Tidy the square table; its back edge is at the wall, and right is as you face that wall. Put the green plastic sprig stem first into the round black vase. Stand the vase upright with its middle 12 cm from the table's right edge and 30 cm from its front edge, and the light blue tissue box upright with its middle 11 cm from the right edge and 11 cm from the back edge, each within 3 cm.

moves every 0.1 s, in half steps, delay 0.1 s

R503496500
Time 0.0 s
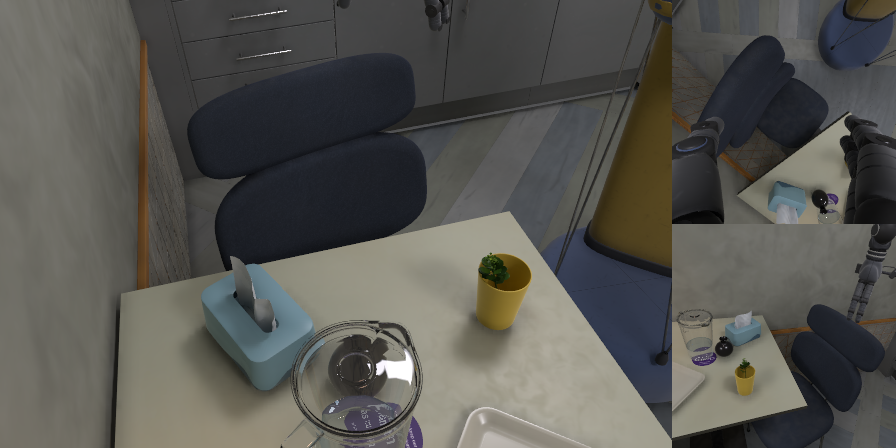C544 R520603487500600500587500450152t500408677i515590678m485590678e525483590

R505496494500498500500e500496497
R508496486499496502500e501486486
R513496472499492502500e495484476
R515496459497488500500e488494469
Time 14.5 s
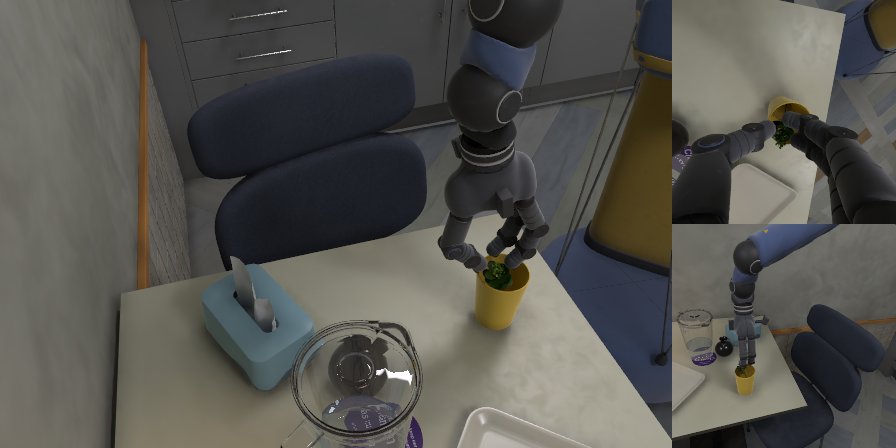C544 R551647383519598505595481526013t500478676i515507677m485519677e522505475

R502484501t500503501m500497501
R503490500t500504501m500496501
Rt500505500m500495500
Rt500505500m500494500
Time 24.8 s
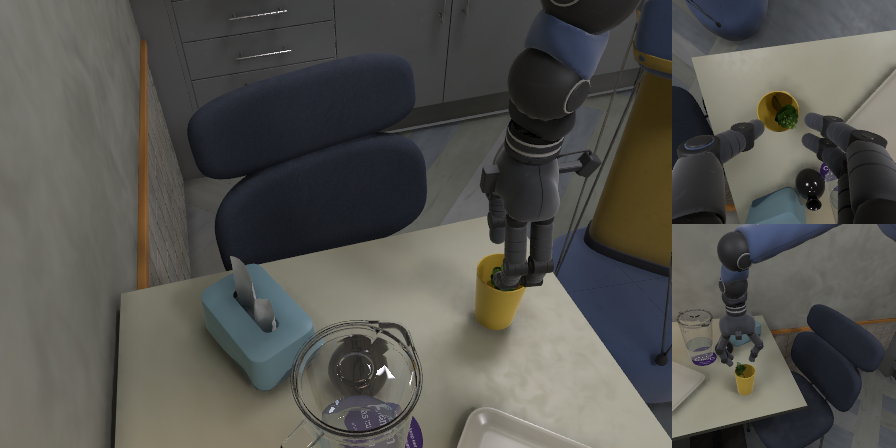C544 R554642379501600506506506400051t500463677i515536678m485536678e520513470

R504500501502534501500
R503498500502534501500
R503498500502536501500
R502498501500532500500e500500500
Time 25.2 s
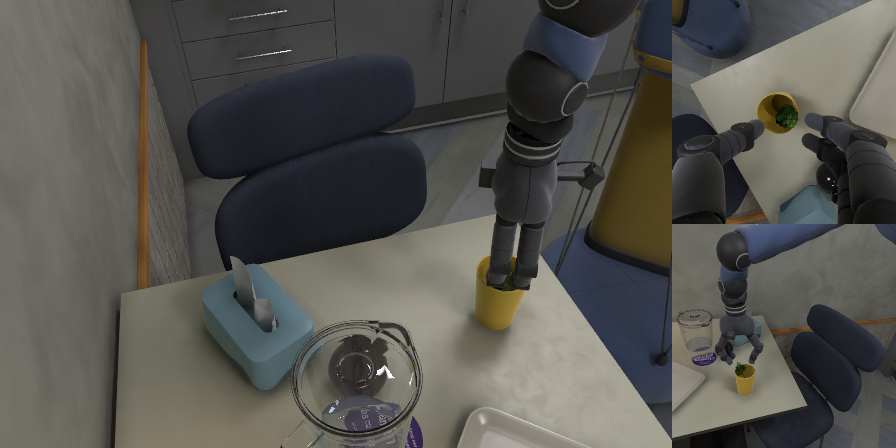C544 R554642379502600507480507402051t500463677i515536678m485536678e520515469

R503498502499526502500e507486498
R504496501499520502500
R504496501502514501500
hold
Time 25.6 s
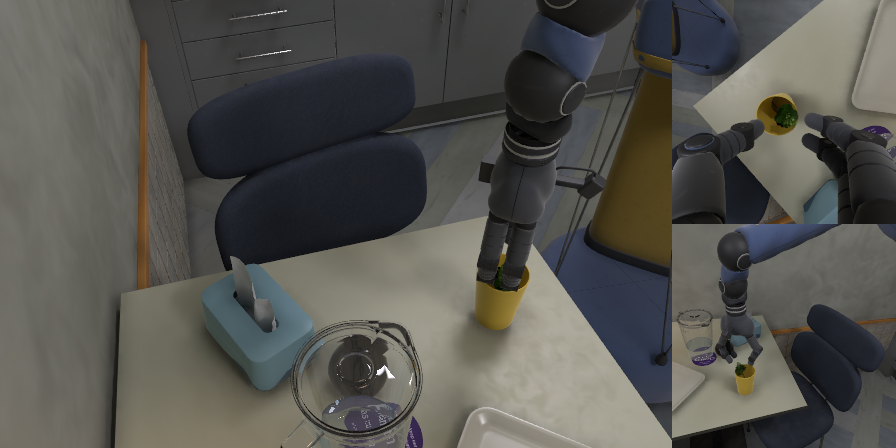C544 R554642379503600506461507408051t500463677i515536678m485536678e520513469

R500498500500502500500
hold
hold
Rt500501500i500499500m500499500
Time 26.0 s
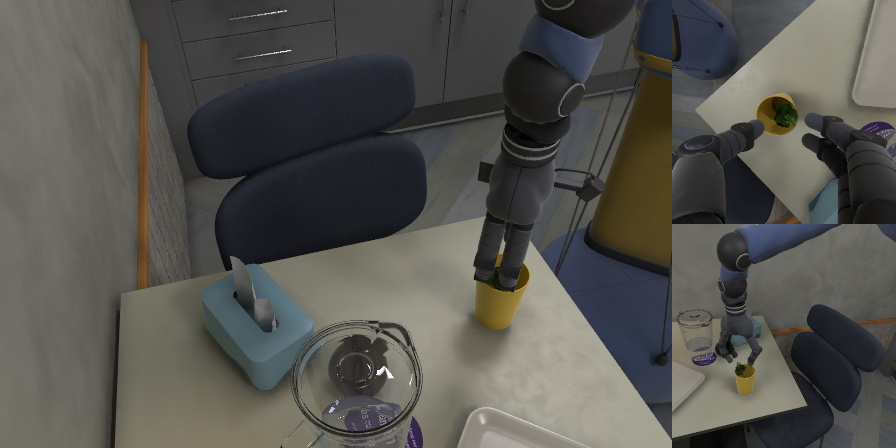C544 R554642379503600507458507410051t500463677i515536678m485536678e520513469

R504498501t500504499i500497499m500497499
R504500501t500503500i500497500m500497500
R504502501500498500500t500503499m500497499
R504504501t500499500i500501500m500501500
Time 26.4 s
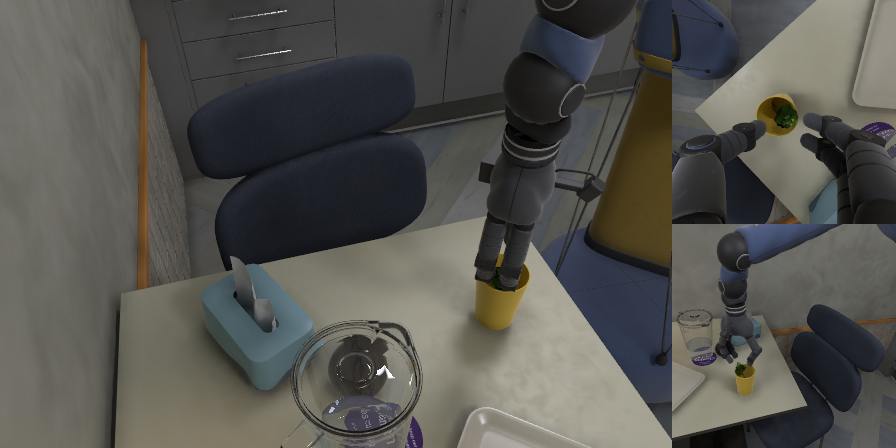C544 R554643379503600507458507410046t500465676i515534678m485533678e520513469

R504506501499498502500t500499500i500499500m500500501
R504506501499498502500m500500501
R507506500500496500500i500499500
R507508500
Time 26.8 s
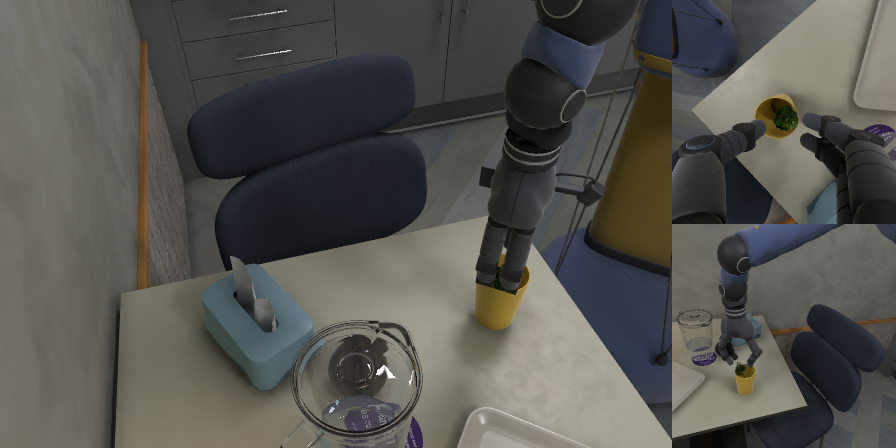C544 R554644379503600506459507409046t500465676i515533678m485533679e520514469

R507508500500498500500
R504506501500498500500
R504506501499496502500
R504506501
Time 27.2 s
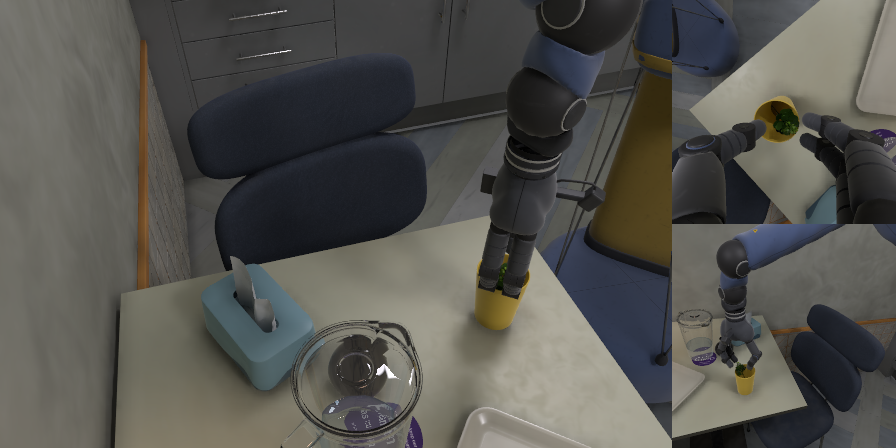C544 R555647379503600507461507408046t500465676i515533678m485533679e520515468

R507506500500498500500
R506506502500498500500
R505504504
R505502506
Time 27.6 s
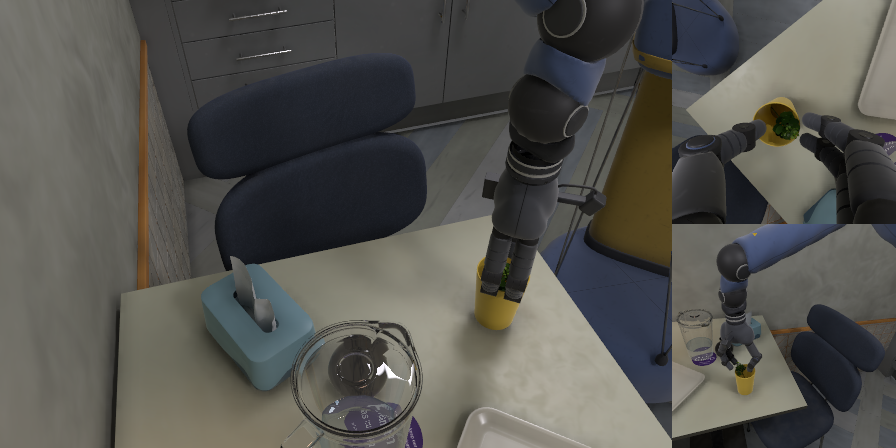C544 R556649379502600506463507407046t500465676i515533678m485533679e521515467

R507500510
R506498512
R506496512
R507496510
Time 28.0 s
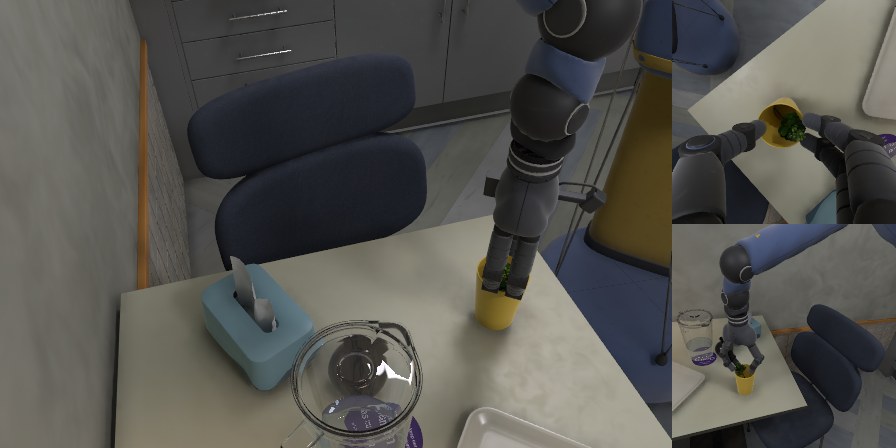C544 R557649381502600506463507407046t500465676i515533678m485533679e520516468

R507498510
R506498512
R505500511m500500499
R506500509
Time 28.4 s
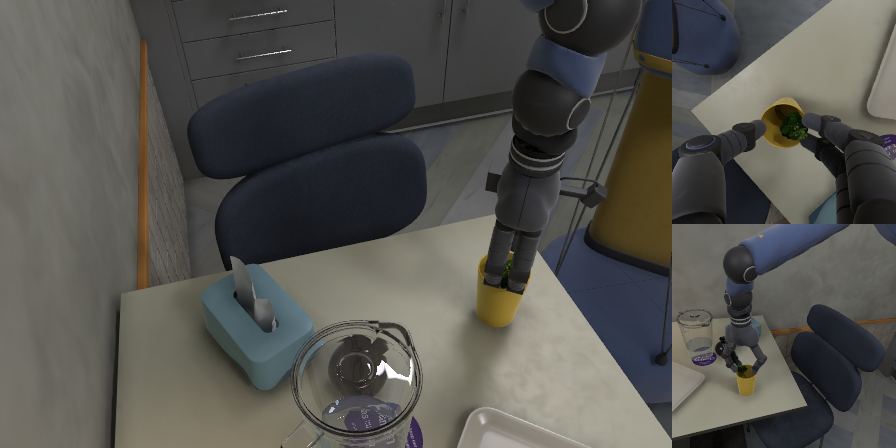C544 R558649383502600506463507407046t500465676i515533678m485533679e519515469

R507502508
R505502506
R504500505
R504500505
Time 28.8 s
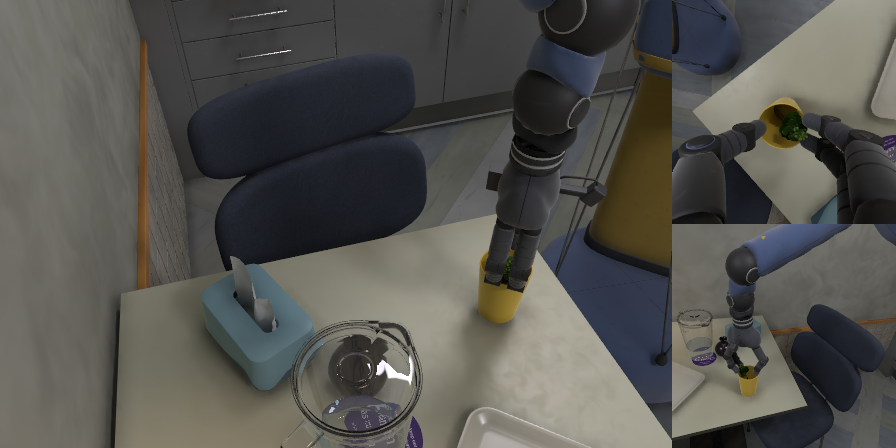C544 R558650385502600506463507407046t500465676i515533678m485533678e519516470

hold
hold
Rm500501501
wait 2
R503498500
R503496500
R504494498
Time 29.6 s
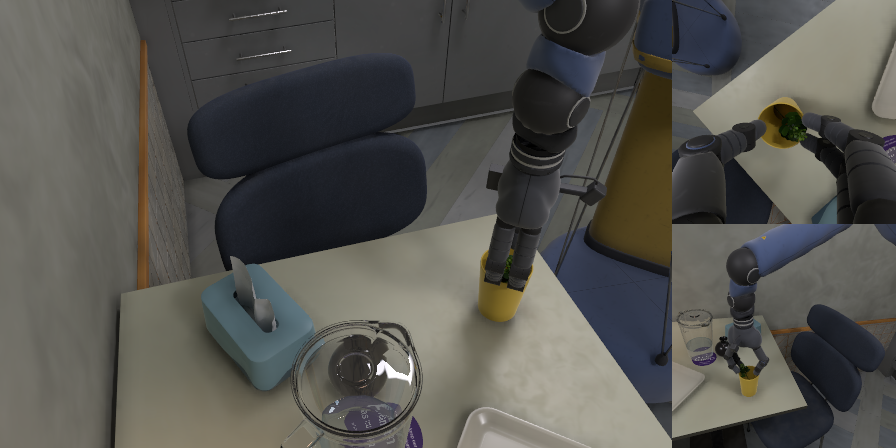C544 R558650385502600506463507407046t500465676i515533678m485533678e519516470

R506492499
R506492502
R506492505m500499500
R505492506
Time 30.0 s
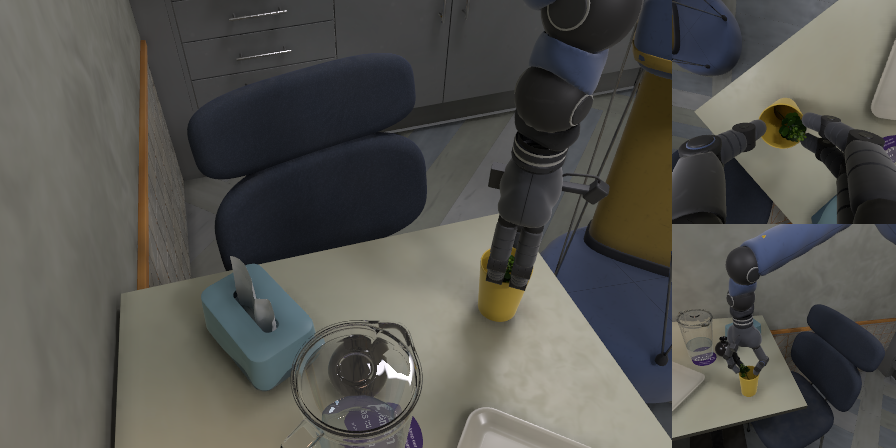C544 R559649385502600506463507407046t500465676i515533678m485534678e519515470

R505492506
R507494508
R506494509
R506494509
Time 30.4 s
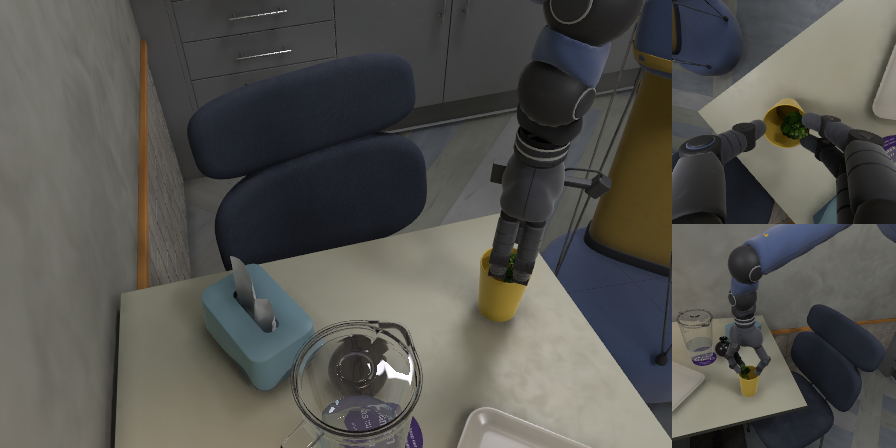C544 R560648386502600506463507407046t500465676i515533678m485533678e519514471

R506494509
R505494506
R505494506
R504496505
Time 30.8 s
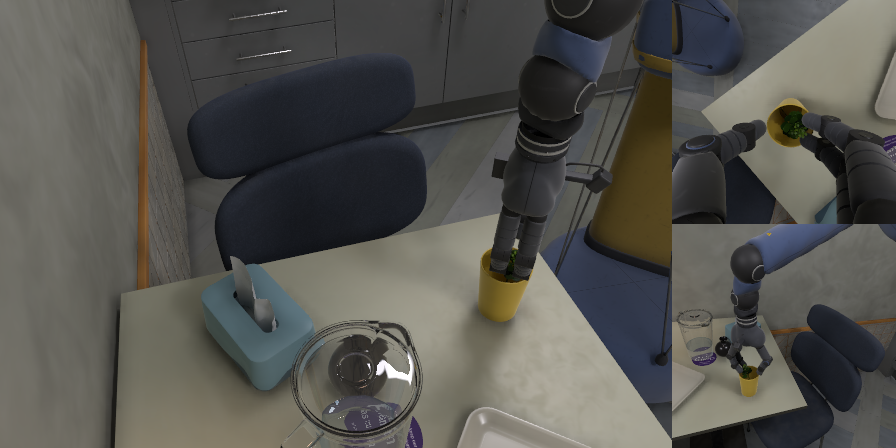C544 R560648388502600506463507407046t500465676i515533678m485533678e519514472

R502496504
hold
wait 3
R503496502
R504496505
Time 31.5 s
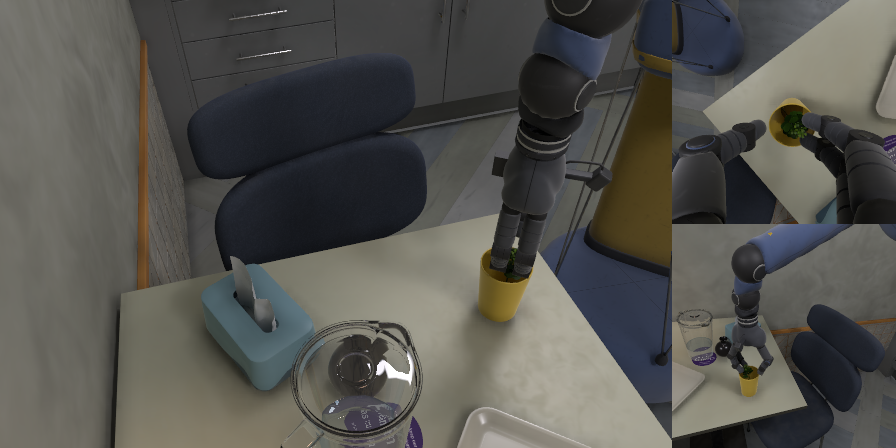C544 R560647388502600506463507407046t500465676i515533678m485533678e518514473

R504496505
R502494507501500498500
R502494507
R504494508
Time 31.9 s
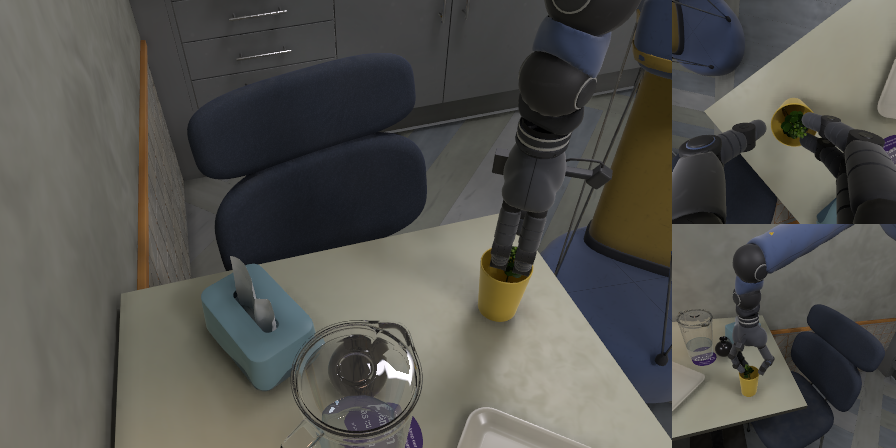C544 R560647389503600507463507407046t500465676i515533678m485533678e518513474

R504494508
R503492510
R503494510
R503496510
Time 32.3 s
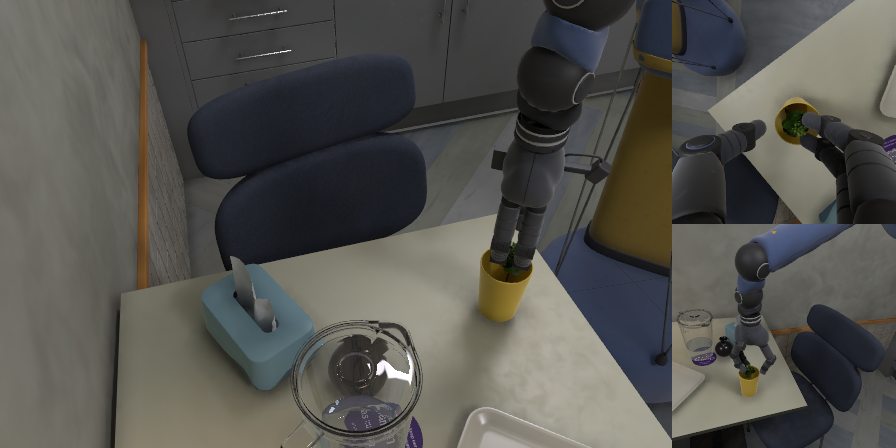C544 R560646391503600507463507407046t500465676i515533678m485533678e518513475

R502496507503500500500
R502498501
R501500496
R501502496e497512498
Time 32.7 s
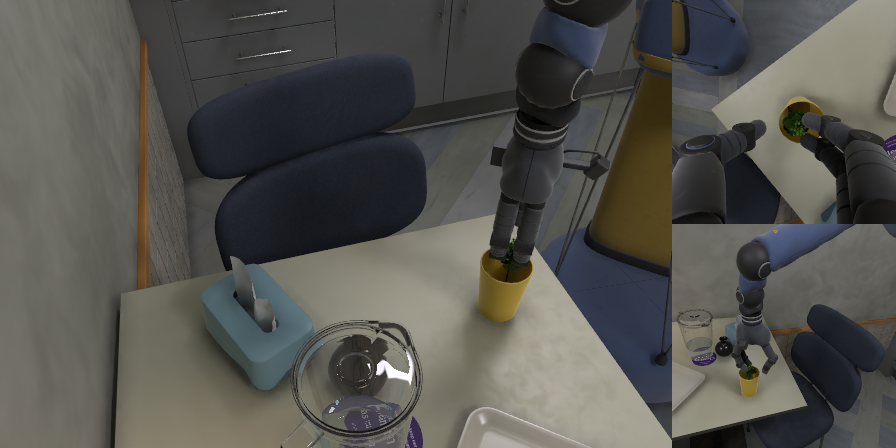C544 R560646392503600508463508407046t500465676i515533678m485533678e518513475

R501502496e497512498
R501502496e498510496
R502502494e499506494
R501504496e498508496
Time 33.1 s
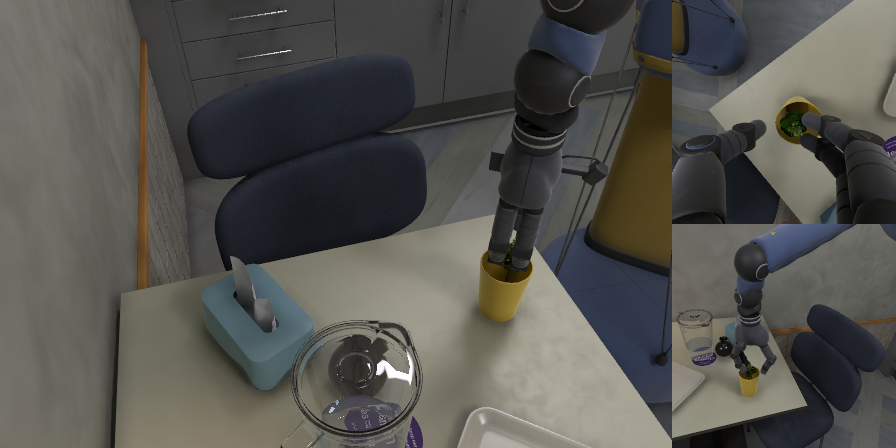C544 R560647391504600508463509407046t500465676i515533678m485533678e518514474

R500506497e498510496
R501506498e495514496
R503506500e497510498
R503506502
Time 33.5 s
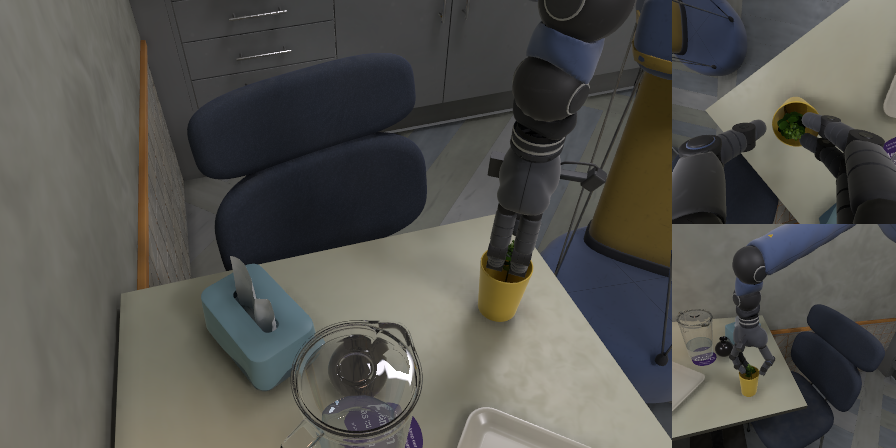C544 R560649390503600508463509407046t500465676i515533678m485533678e518515473

R503504502
R502502501
R503502500
hold
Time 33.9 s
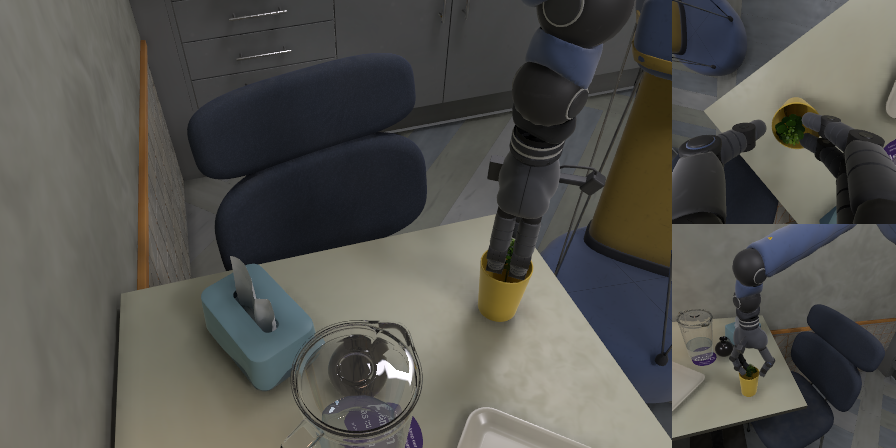C544 R560650390503600508463509407046t500465676i515533678m485533678e518516473

hold
hold
Rt500504500i500495500m500494500
R501498498
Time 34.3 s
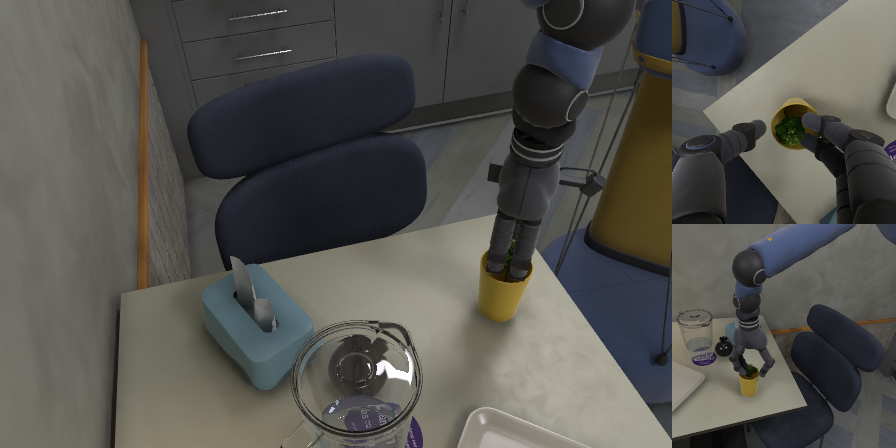C544 R560651390503600508463509407045t500465676i515533678m485533678e518516473

R500498497t500504500i500495500m500494500
R501498496t500504500i500495500m500494500
Rt500504500i500495500m500494500
R501496498t500504500i500495500m500494500
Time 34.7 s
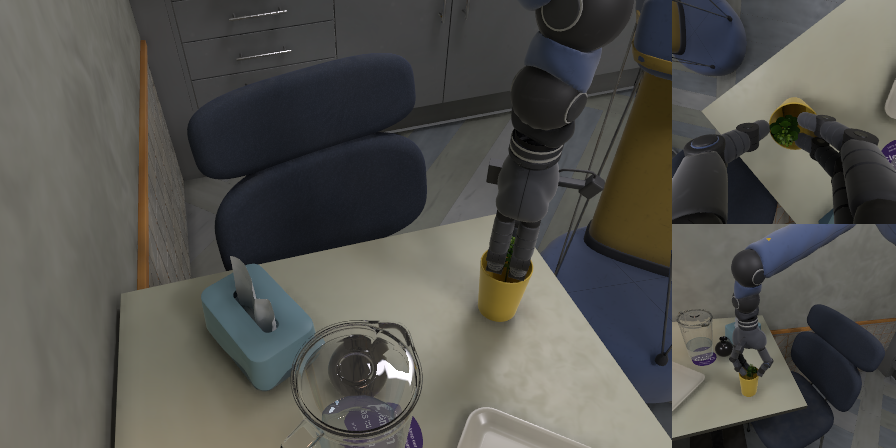C544 R559651389503600508463509407033t500470676i515526678m485525679e518516472

R501496498t500500501i500499500m500498499
R501498498t500503499i500498499m500497498
Rt500507498i500496499m500495498
Rm500496499
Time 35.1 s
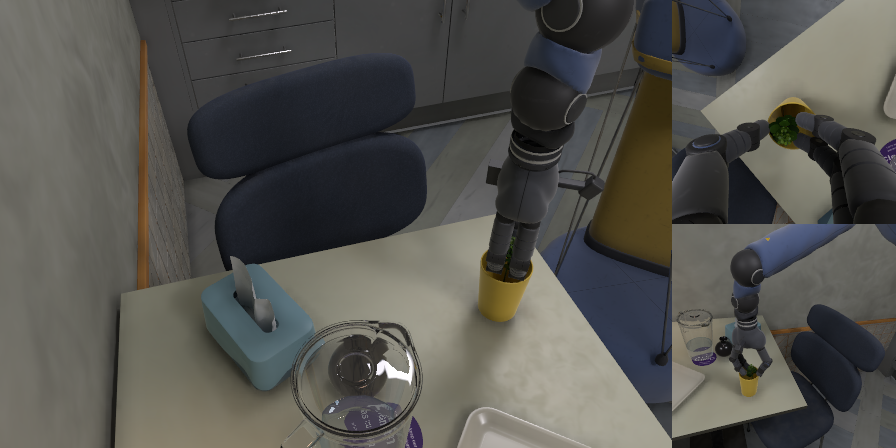C544 R559651389503600508463509407031t500471677i515525678m485523678e518516472

R503496500i500496499m500495499
hold
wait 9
R502492501
R502486501
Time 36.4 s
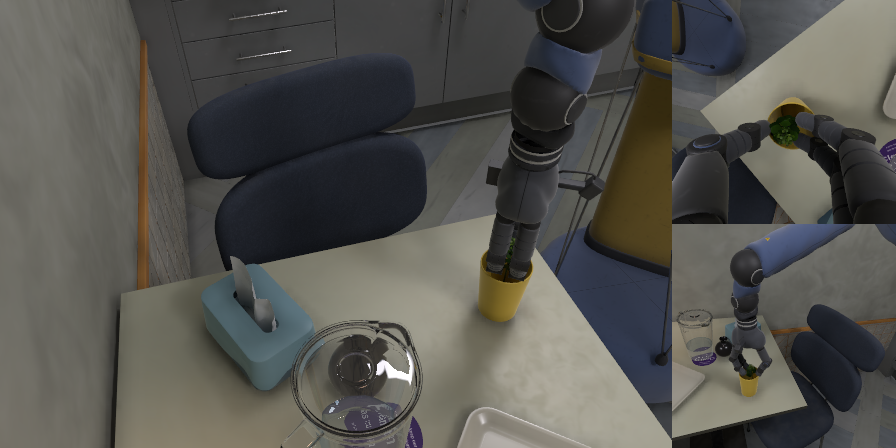C544 R559651389503600508463509407030t500472677i515525678m485524678e518516472

R503478500
R503474500
R503468500
R501462498
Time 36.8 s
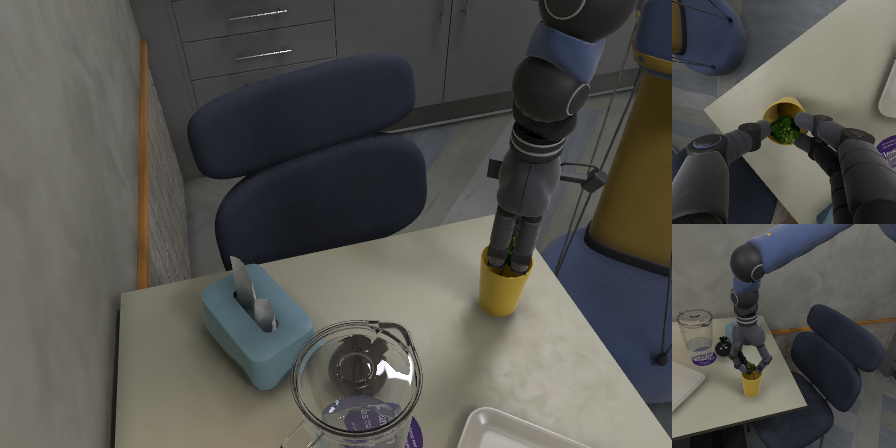C544 R559647389503600508463509407029t500472676i515523678m485524678e518514473

R502460497
R502460497e500490507
R501460498
R501460498
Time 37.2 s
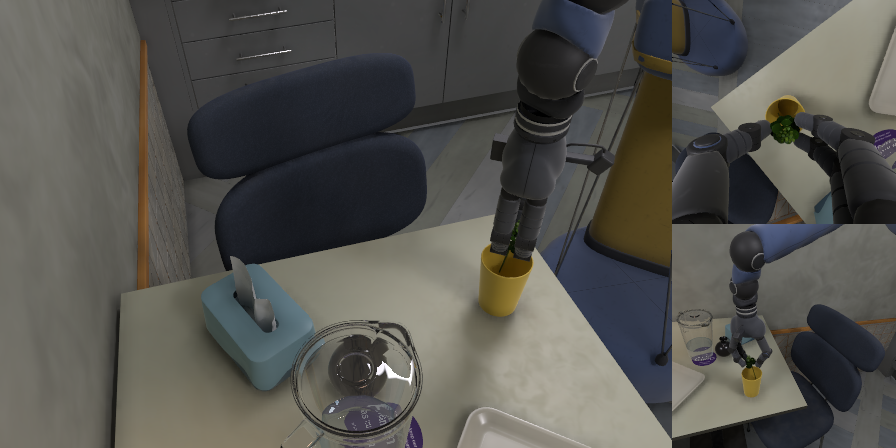C544 R559639388503600508463508407029t500472676i515523678m485524678e519510475

R501460498
R503460500
R501460498
R501460498
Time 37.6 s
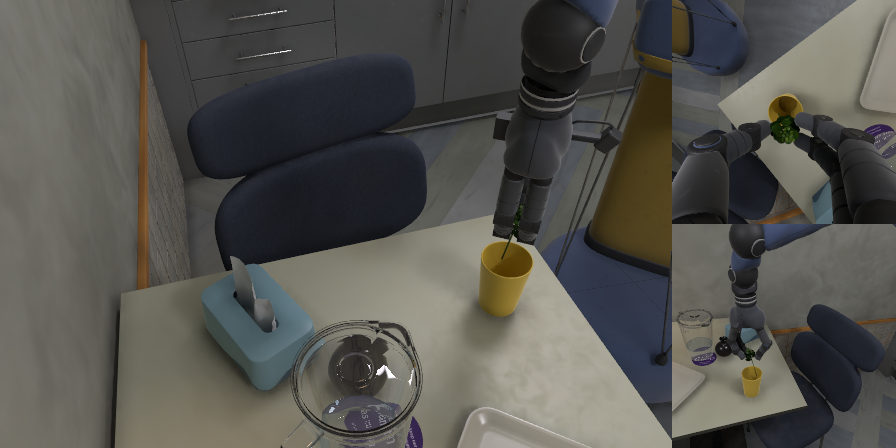C544 R559631388503600508463508407029t500472676i515523678m485524678e520505477

R501460498
R501460498500498500500e502490507
R501464498500496500500
R498470499500494500500
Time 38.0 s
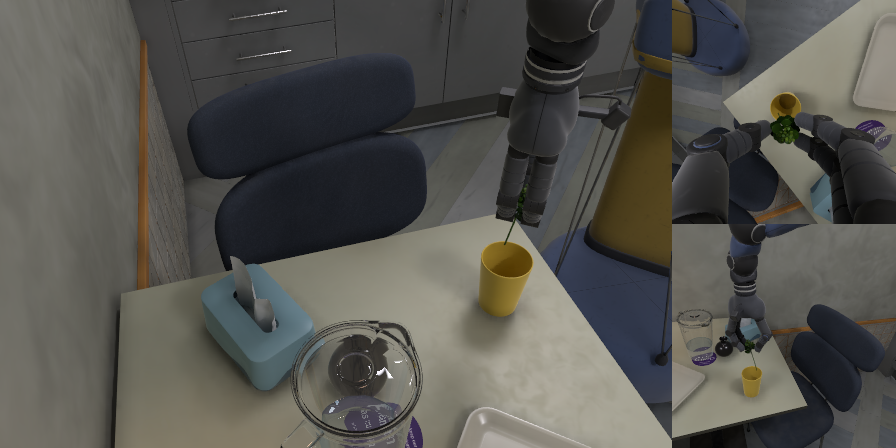C544 R558623387503600508464508407029t500472676i515523678m485524678e522501479

R495472496499490502500
R492476494499486502500
R488484493499480502500
R484492491499474502500
